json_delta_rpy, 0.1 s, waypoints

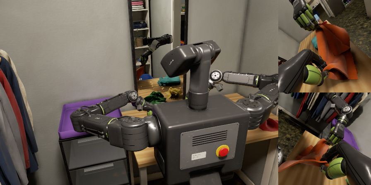R 392 -166 1008, 2 12 -99, 15 98 12, 4, tips 16 39 123, 21 58 125, 4 59 125, -13 52 122, -27 54 109. L 440 30 940, 1 -14 -99, -3 99 -14, 1, tips 17 -45 121, 19 -61 125, 3 -61 126, -13 -54 122, -28 -56 109. Base. Camera -564 313 1580, 90 -18 -40, -22 -97 -6

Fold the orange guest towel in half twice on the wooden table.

{"right": {"position": {"x": -14.3, "y": -0.2, "z": 5.4}, "rotation": {"roll": -0.7, "pitch": 0.2, "yaw": -0.6}, "grip": 0.00, "thumb": {"thumb_x": 0.7, "thumb_y": 11.6, "thumb_z": -4.5}, "index": {"index_x": -0.6, "index_y": -10.5, "index_z": -3.9}, "middle": {"middle_x": 0.3, "middle_y": -5.5, "middle_z": -2.4}, "ring": {"ring_x": 0.0, "ring_y": -0.1, "ring_z": 0.0}, "little": {"little_x": 0.0, "little_y": -0.1, "little_z": 0.0}}, "left": {"position": {"x": -7.4, "y": 0.5, "z": 3.5}, "rotation": {"roll": 0.3, "pitch": 0.4, "yaw": 0.1}, "grip": 0.00, "thumb": {"thumb_x": 2.3, "thumb_y": -22.8, "thumb_z": -12.1}, "index": {"index_x": 0.3, "index_y": 20.0, "index_z": -8.1}, "middle": {"middle_x": 1.4, "middle_y": 10.8, "middle_z": -4.5}, "ring": {"ring_x": 0.0, "ring_y": 0.1, "ring_z": 0.0}, "little": {"little_x": -0.1, "little_y": 0.1, "little_z": 0.0}}, "base": {"forward": -0.3, "left": -0.1, "turn_left": 0.0}}
